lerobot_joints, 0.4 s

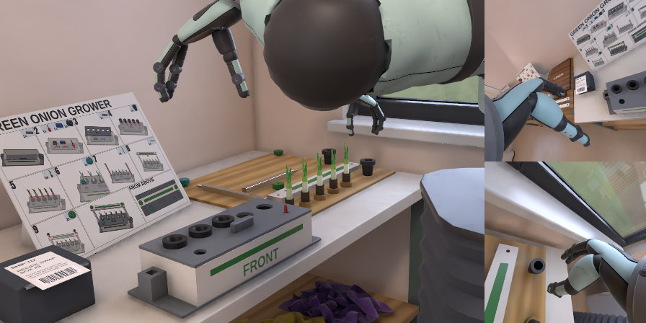R joints 76 102 -116 93 -117 99 -51, 223 -622 133, 0 1 -100, -93 -37 0, 51, tips 13 8 105, 20 71 105, 6 71 105. L joints 71 48 -43 119 103 -131 119, 457 114 335, 0 0 -100, -100 0 0, 81, tips 13 10 103, 18 -89 104, 3 -90 105. Torso joints 358. Base. Camera 294 807 421, 16 -96 -25, -99 -16 -5
{"right_j1.pos": 76.1, "right_j2.pos": 101.8, "right_j3.pos": -115.7, "right_j4.pos": 92.6, "right_j5.pos": -117.1, "right_j6.pos": 98.9, "right_j7.pos": -50.5, "right_grip.pos": 63, "right_thumb_x.pos": 12.6, "right_thumb_y.pos": 7.7, "right_thumb_z.pos": 104.5, "right_index_x.pos": 20.1, "right_index_y.pos": 70.8, "right_index_z.pos": 105.5, "right_middle_x.pos": 5.7, "right_middle_y.pos": 71.3, "right_middle_z.pos": 105.2, "left_j1.pos": 71.4, "left_j2.pos": 47.9, "left_j3.pos": -43.1, "left_j4.pos": 119.0, "left_j5.pos": 103.4, "left_j6.pos": -131.0, "left_j7.pos": 118.6, "left_grip.pos": 100, "left_thumb_x.pos": 12.7, "left_thumb_y.pos": 10.3, "left_thumb_z.pos": 103.3, "left_index_x.pos": 17.8, "left_index_y.pos": -89.0, "left_index_z.pos": 104.3, "left_middle_x.pos": 3.5, "left_middle_y.pos": -89.5, "left_middle_z.pos": 105.2, "t1.pos": 357.8, "forward.pos": 0.0, "left.pos": 0.0, "turn_left.pos": 0.0}

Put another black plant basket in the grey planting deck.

{"right_j1.pos": 66.1, "right_j2.pos": 95.2, "right_j3.pos": -115.9, "right_j4.pos": 80.2, "right_j5.pos": -105.8, "right_j6.pos": 88.4, "right_j7.pos": -48.0, "right_grip.pos": 63, "right_thumb_x.pos": 12.6, "right_thumb_y.pos": 7.2, "right_thumb_z.pos": 104.5, "right_index_x.pos": 20.1, "right_index_y.pos": 71.1, "right_index_z.pos": 105.1, "right_middle_x.pos": 5.6, "right_middle_y.pos": 71.8, "right_middle_z.pos": 105.2, "left_j1.pos": 71.4, "left_j2.pos": 48.0, "left_j3.pos": -43.0, "left_j4.pos": 119.2, "left_j5.pos": 103.4, "left_j6.pos": -131.0, "left_j7.pos": 118.6, "left_grip.pos": 100, "left_thumb_x.pos": 12.7, "left_thumb_y.pos": 10.3, "left_thumb_z.pos": 103.3, "left_index_x.pos": 17.8, "left_index_y.pos": -89.0, "left_index_z.pos": 104.3, "left_middle_x.pos": 3.5, "left_middle_y.pos": -89.5, "left_middle_z.pos": 105.2, "t1.pos": 357.7, "forward.pos": 0.0, "left.pos": 0.2, "turn_left.pos": 0.0}
